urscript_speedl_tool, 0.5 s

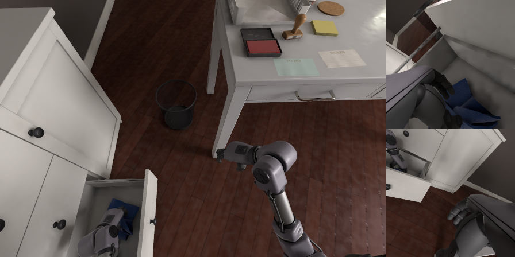R 142 658 195, 0 100 0, -87 0 50, 60, tips 15 9 125, 24 84 125, 5 84 125, -11 40 66, -27 37 60. L -349 960 -2, -5 99 -13, -14 -14 -98, 40, tips 15 -19 124, 23 -75 125, 5 -75 125, -11 -40 66, -27 -38 60. Base. Head -20 62. Camera 1145, 0 88 47, 100 0 0

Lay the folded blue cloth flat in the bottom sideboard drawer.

speedl(in_tool([0.000, 0.000, 0.000, 0.00, 0.00, 0.00]), a=5) # right
rq_move(95) # right
set_thumb([0.000, 0.000, 0.000]) # right
set_index([0.000, 0.000, 0.000]) # right
set_middle([0.000, 0.000, 0.000]) # right
set_ring([0.000, 0.000, 0.000]) # right
set_little([0.000, 0.000, 0.000]) # right
speedl(in_tool([-0.046, -0.019, -0.004, -0.05, 0.21, -0.68]), a=5) # left
rq_move(148) # left
set_thumb([0.000, 0.000, 0.000]) # left
set_index([0.000, 0.000, 0.000]) # left
set_middle([0.000, 0.000, 0.000]) # left
set_ring([0.000, 0.000, 0.000]) # left
set_little([0.000, 0.000, 0.000]) # left
set_base([0.000, 0.000, 0.000])
set_head([0.00, 0.00])
